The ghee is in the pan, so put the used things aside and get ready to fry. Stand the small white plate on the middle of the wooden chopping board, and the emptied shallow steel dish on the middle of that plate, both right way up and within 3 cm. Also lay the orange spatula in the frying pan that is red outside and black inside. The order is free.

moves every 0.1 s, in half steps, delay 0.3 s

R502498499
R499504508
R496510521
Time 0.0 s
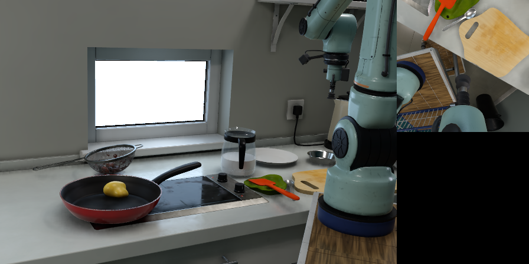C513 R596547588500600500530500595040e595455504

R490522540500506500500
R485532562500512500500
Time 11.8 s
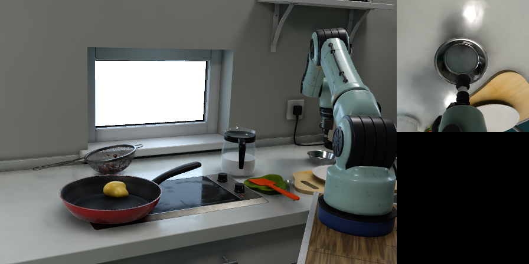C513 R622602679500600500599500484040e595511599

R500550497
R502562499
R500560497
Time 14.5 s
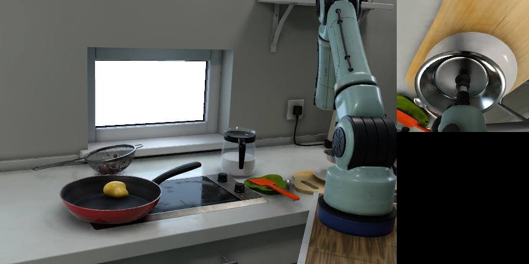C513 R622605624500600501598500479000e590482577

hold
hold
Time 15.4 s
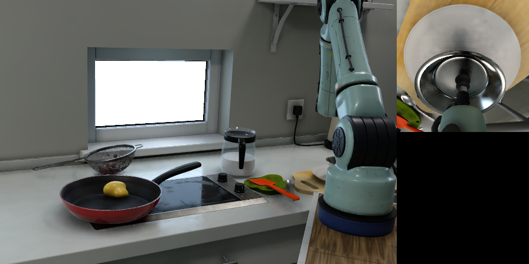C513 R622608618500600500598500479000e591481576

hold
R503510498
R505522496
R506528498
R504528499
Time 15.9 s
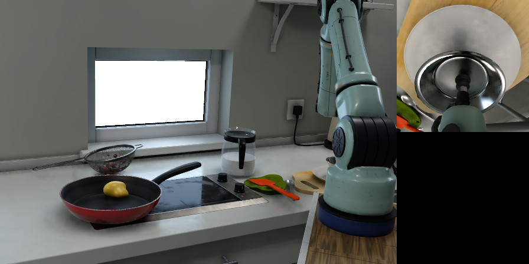C513 R622608618500600500598500479000e591481576

R502522499
R500514497500500500530
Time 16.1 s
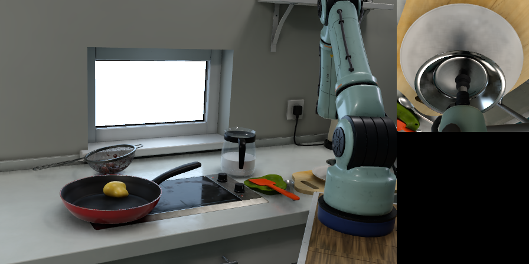C513 R623612617500600500598500479000e592484579

hold
hold
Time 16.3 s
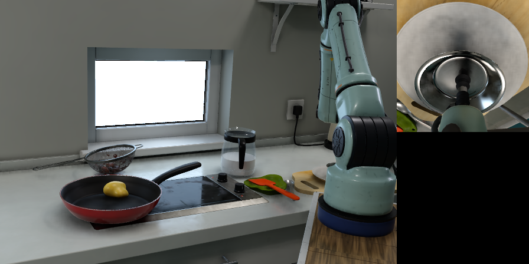C513 R623615617500600500598500478000e593486581

hold
hold
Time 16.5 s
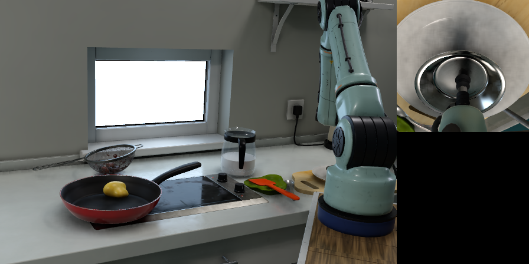C513 R623616617500600500598500478000e593486581

hold
hold
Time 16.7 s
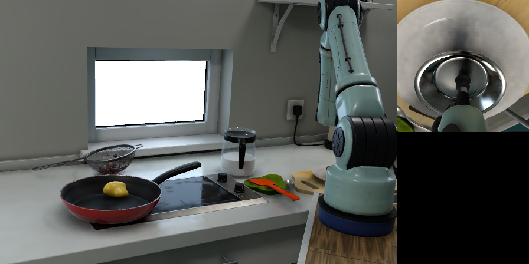C513 R623616617500600500598500478040e593486581

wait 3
R499484496
R496466495
R485442494
R470428490500498500500
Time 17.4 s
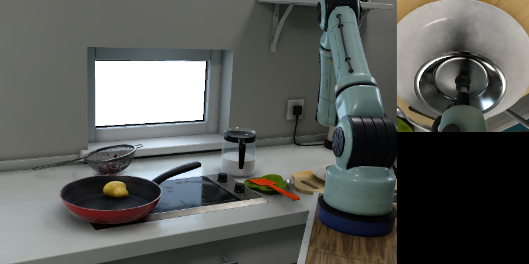C513 R623616617500600500598500478040e593486581

R446434486497496500500
R423450481497492500500
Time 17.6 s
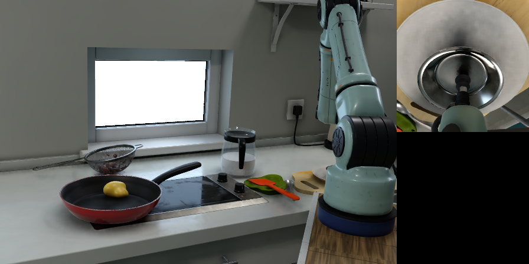C513 R623613617500600500598500478040e592484579

R409470476496488498500
R403484476496486498500
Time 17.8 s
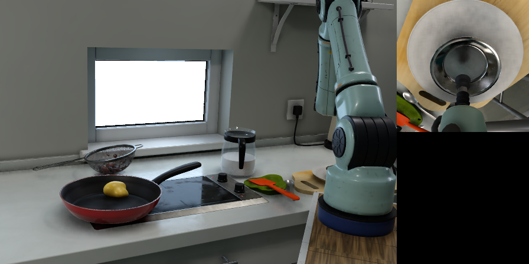C513 R619605616500600500598500479040e589479573

R402492474494486499500
R402492474494486499500
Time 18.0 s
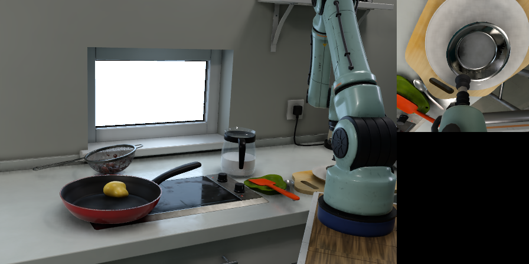C513 R611600615500600499598500482040e583475567

R402492474496486501500
R401494475497486500500
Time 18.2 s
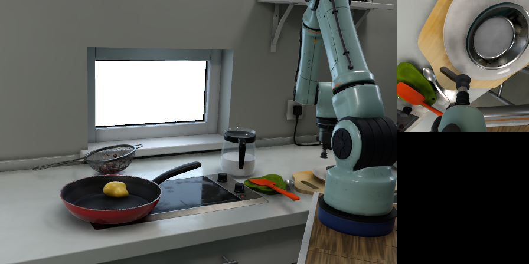C513 R598598612502600497599498488040e575473561

R401494475496486498500
R402496474494488499500
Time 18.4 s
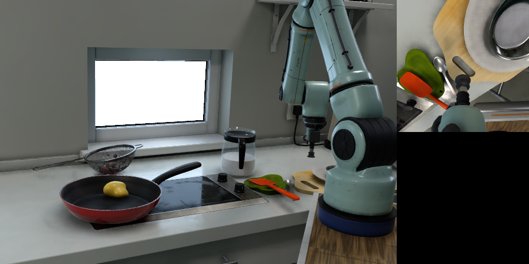C513 R589597609502600495600498493040e572472559

R408500475496490501500
R417504480498492501500
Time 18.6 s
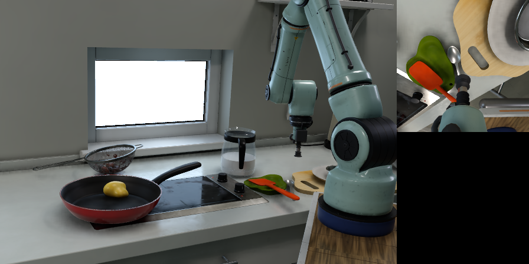C513 R578597607503600494600497498040e567471556

R441510485
R466514488
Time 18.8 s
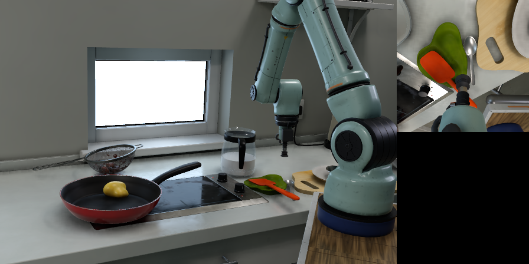C513 R565597604504600492600497504040e560472552

R485508494500500500500
hold
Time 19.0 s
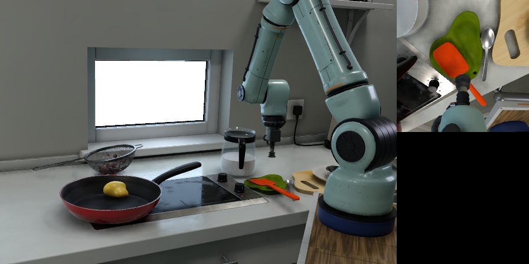C513 R556597602504600492600497506040e557473551

hold
hold
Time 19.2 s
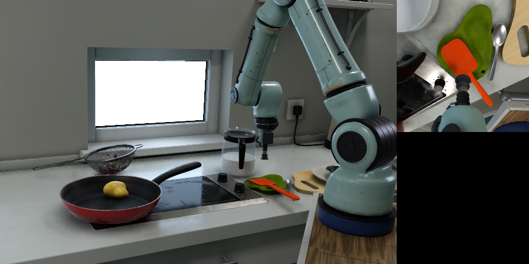C513 R554599601504600492600497506040e556473551

hold
hold
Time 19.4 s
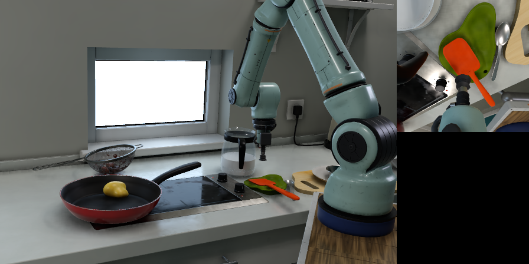C513 R553599601504600492600497506040e555474551

R504498499
hold
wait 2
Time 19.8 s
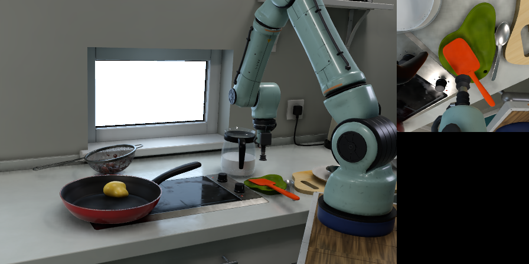C513 R553599601504600492600497506040e555474551

R500512497
R502530496500500500460
R504550495
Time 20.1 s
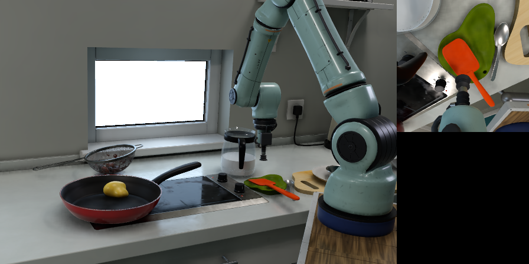C513 R553599601504600492600497506040e555474551

R504562492
R504560492
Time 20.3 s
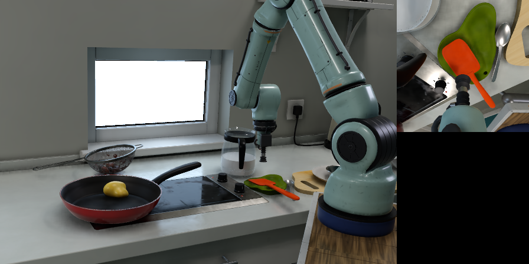C513 R553603601504600492600497506040e554475553

R502548493
R502532493
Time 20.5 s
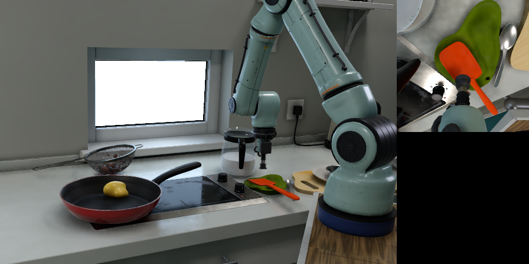C513 R554608601504600492600497506000e553477555

R502518496
R503508498
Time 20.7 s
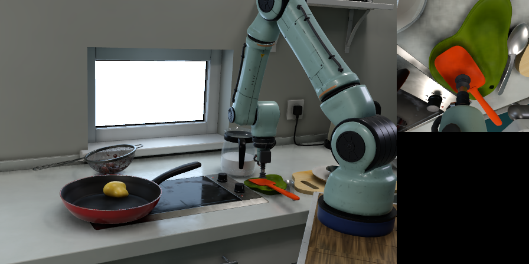C513 R554616600504600492600497506000e549483561

hold
hold
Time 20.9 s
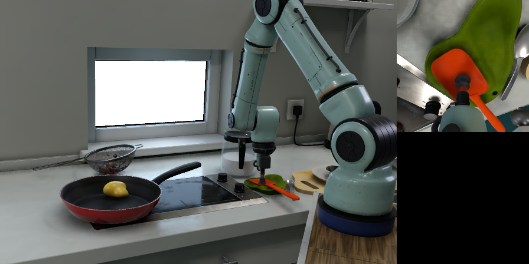C513 R554618599504600492600497506000e549484562

R504482495
R504462492
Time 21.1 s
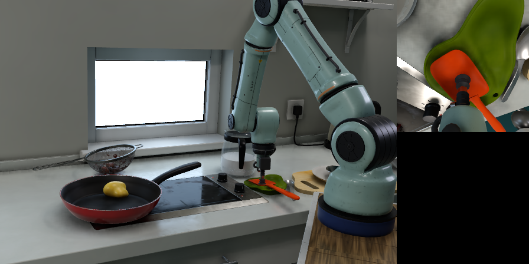C513 R554618600504600492600497506000e549485563

R502434486500498500500
R494414479
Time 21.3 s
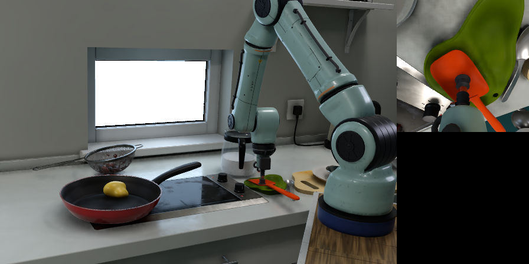C513 R554618599504600491600497506000e549485563

R471414469499494498500e527446427
R444428460499488498500e515458428
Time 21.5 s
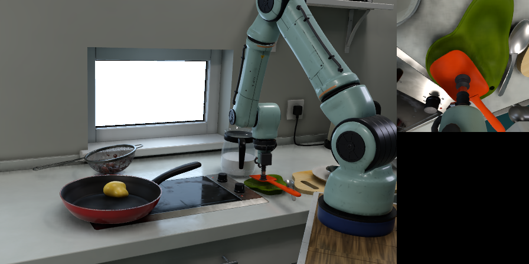C513 R554613599504600492600497507000e550482560

R423456456498482497500
R408480452498476497500
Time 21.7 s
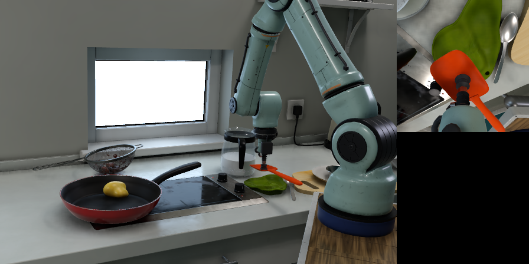C513 R553603596504600492600497508000e553476553

R401494453496474498500
R401498453496472498500
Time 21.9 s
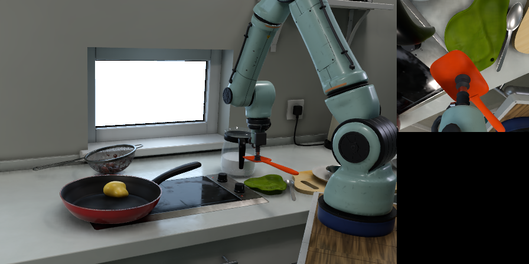C513 R543596590506599492599496515000e554470542

R401500453496470495500
R401498453496470495500
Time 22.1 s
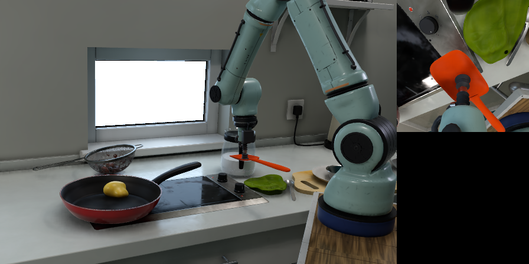C513 R535595586507599491597495523000e552470540

R402498451498470497500
R402498451498470497500
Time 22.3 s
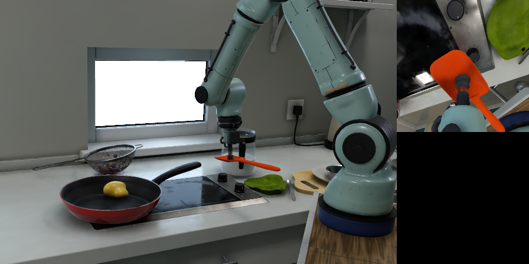C513 R521595580511599491593494536000e546472535

R401498453496470498500
R402498454496470498500
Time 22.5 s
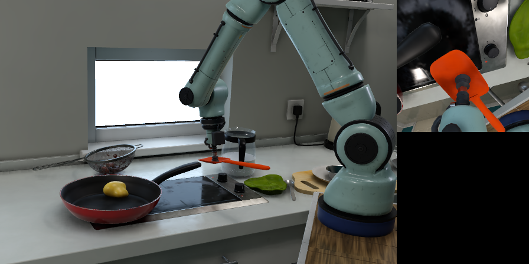C513 R513595576513599491589493544000e543473534

R404498453498470497500
R402498451498470497500
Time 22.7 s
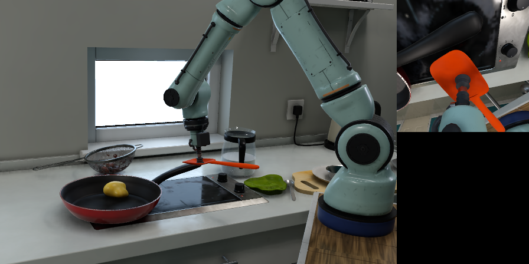C513 R499595570515598491582492557000e537476531

R401498453498470497500
R402498454496470495500
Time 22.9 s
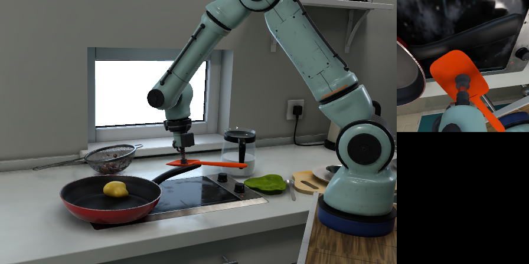C513 R488595564518598492575492566000e532479529

R404498453496472495500
R404500453496472498500
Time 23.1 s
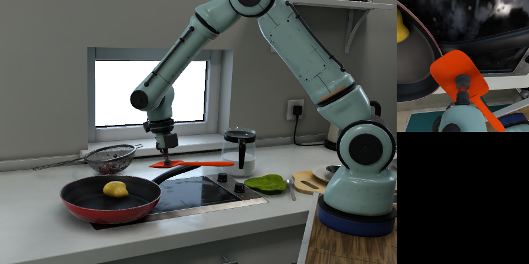C513 R477595559520598494566491574000e527483527

R402502451497476500500
R405508454499482498500
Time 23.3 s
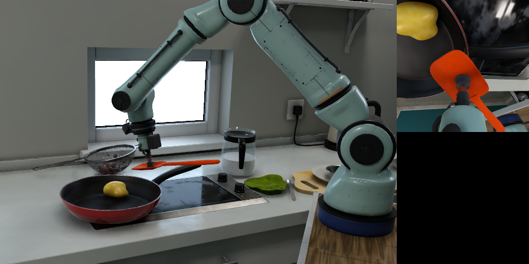C513 R468595555522597494560491580000e524486527

R422532464499488498500
R444556473500492500500
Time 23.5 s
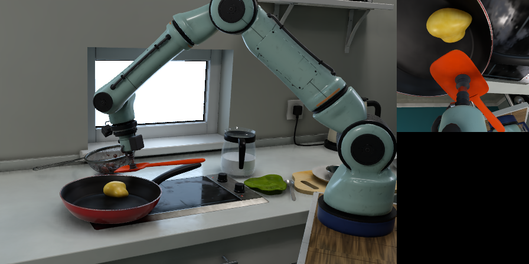C513 R455596549524597496549492587000e516494525

R471556485
R491542494
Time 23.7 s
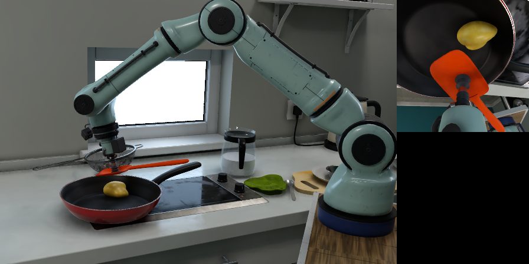C513 R447597545525597496546492589000e513497524

R500520500
hold
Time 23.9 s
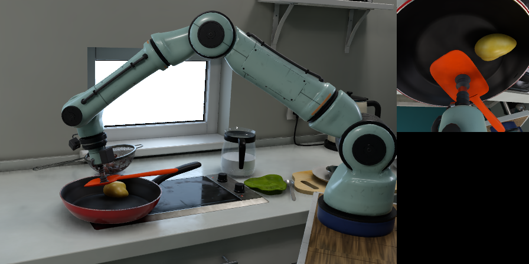C513 R442604543525597497543492590000e507505523

hold
hold
